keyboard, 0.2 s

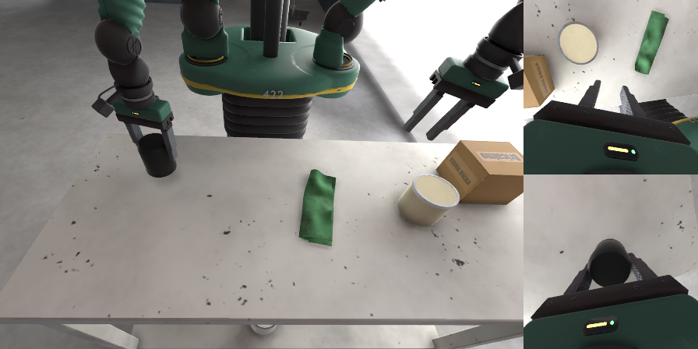R -247 436 462, -1 100 0, -97 -1 24, 74. L 379 328 449, -20 98 5, -95 -21 24, 45. Base. Camera 531, 3 74 67, 100 -4 0

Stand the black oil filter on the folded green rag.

R> d42 r1 s9 x10
